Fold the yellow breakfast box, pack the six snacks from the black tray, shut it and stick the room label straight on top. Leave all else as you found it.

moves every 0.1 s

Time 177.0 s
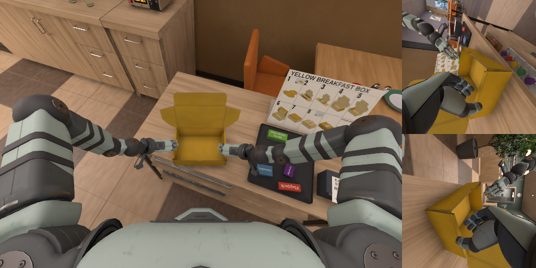C560 R532674330501583555400500503027t513519604i518559605m503559606r489560602e599578294 L464674333508586550400508502027t513480605i518441605m503441605r490440603e415570302 E500560

R511484504485499500500 L470471497487501496500
R512485504484499500500 L469472497487500495500
R512485503484498500500 L469471496488500495500
R512485503484499500500 L470471496488501496500e482479484
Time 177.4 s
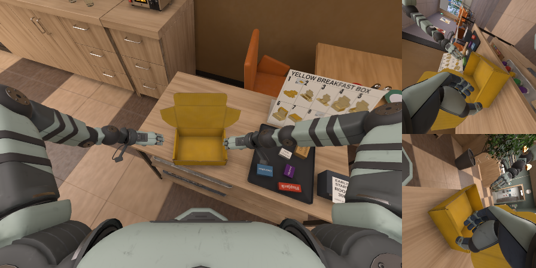C560 R538667330500595532400500500027t513519604i518559605m503559606r489560602e601567294 L450660331515594531401516500027t513480605i518441605m503441605r490440603e407557296 E500560

R508490501490499500500 L481481497492501498500
hold
R501500499499500500500 L500499499
hold
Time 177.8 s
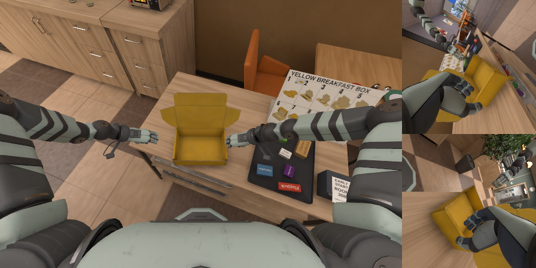C560 R540666330500597525400500500027t513519604i518559605m503559606r489560602e600564294 L446657330517595526401517500027t513480605i518441605m503441605r490440603e404554293 E500560

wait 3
R500499499
R500499499
hold
hold
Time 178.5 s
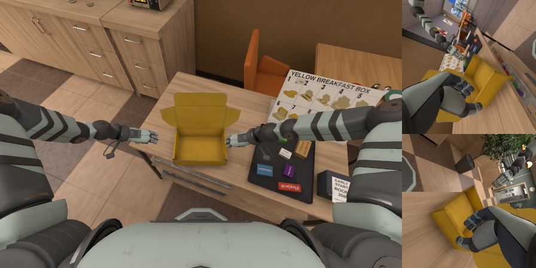C560 R539666330500597526400500500027t513519604i518559605m503559606r489560602e600564294 L446657330517595526401517500027t513480605i518441605m503441605r490440603e404553293 E500560

R500499499 L501499498
R500498499e501502499 Le500501500
Re502503498 L500499499e500502499
Re502503498 Le500502498
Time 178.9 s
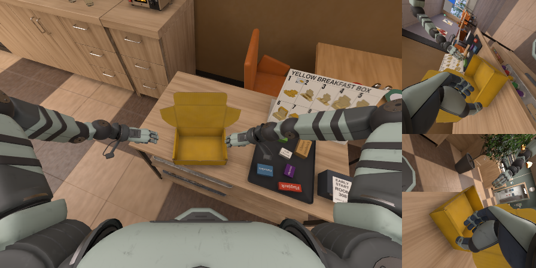C560 R539664330500597526400500500027t513519604i518559605m503559606r489560602e601563293 L446655330516595526401517500027t513480605i518441605m503441605r490440603e404552293 E500560

Re502503498 L500498499e500502497
Re502504497 Le500502496
Re503505496 Le500503496
Re503505496 Le500503495
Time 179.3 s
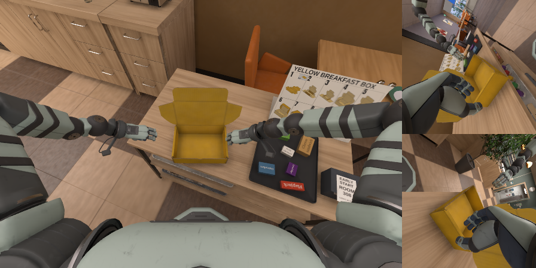C560 R539658331500597526400500500027t513519604i518559605m503559606r489560602e602559292 L446648330517595526401517500027t513480605i518441605m503441605r490440603e403546291 E500560

Re503506495 Le500504494
Re503507494 Le501505493
Re503507494 Le501505493
Re503507494 Le501505493
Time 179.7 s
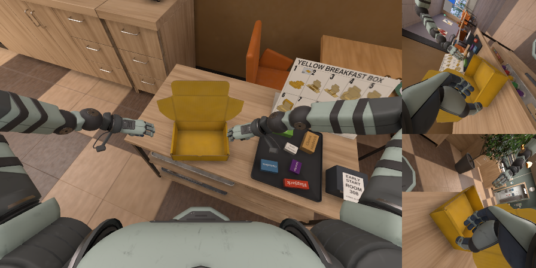C560 R539650331500597526400500500027t513519604i518559605m503559606r489560602e604553289 L446641330516595526401517500027t513480605i518441605m503441605r490440603e403540287 E500560

Re502508494 Le501506493
Re502508494 Le501507492
Re502509493 Le501507491
Re502509494 Le501507492
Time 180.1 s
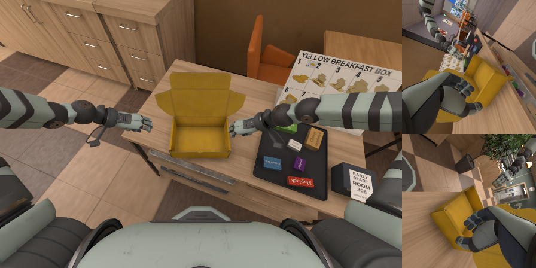C560 R539639331500597526400500500027t513519604i518559605m503559606r489560602e605547286 L446630330516595526401517500027t513480605i518441605m503441605r490440603e404532283 E500560

Re502508495 Le501506494
Re501507496 L500500499e501506495
Re500505497 Le501506496
R500501499
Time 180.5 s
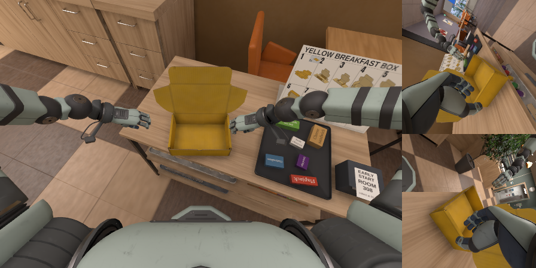C560 R539634331500597526400500500027t513519604i518559605m503559606r489560602e606544284 L446625330516595526401517500027t513480605i518441605m503441605r490440603e404528280 E500560

Re500503499 Le501503499
L501500499
hold
hold
hold
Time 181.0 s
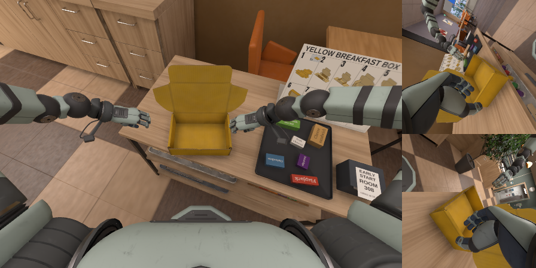C560 R539633331500597526400500500027t513519604i518559605m503559606r489560602e606544283 L446624331516595526401517500027t513480605i518441605m503441605r490440603e404528280 E500560

E499500
E486497
E459492
E430486
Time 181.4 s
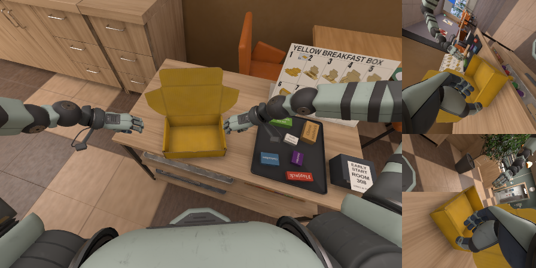C559 R530633333498597526400500490027t513519604i518559605m503559606r489560602e601544292 L437624325514595527402517490027t513480605i518441605m503441605r490440603e400528270 E495559

E413483
E418484
E444489
hold
